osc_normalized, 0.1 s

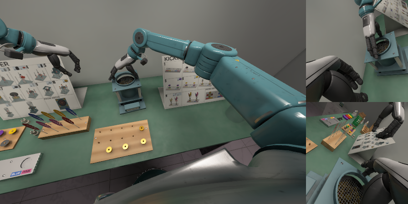R 615 -27 166, 0 3 -100, 29 96 3, 96, tips 3 -8 121, 24 129 112, 4 114 125. L 634 189 253, 0 0 -100, -59 80 0, 19, tips 15 -30 125, 21 -64 126, 4 -64 125. Base. Head -19 53. Camera 155 -24 533, 57 -20 -80, -33 -95 0

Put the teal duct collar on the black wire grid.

[-0.002, -0.006, -0.003, 0.000, 0.000, 0.000, -1.00, 0.000, 0.000, 0.000, 0.000, 0.000, 0.000, 0.000, 0.000, 0.000, 0.000, 0.000, 0.000, 0.000, 0.000, 0.000, 0.59, 0.000, 0.000, 0.000, 0.000, 0.000, 0.000, 0.000, 0.000, 0.000, 0.000, 0.000, 0.000, 0.000, 0.000]
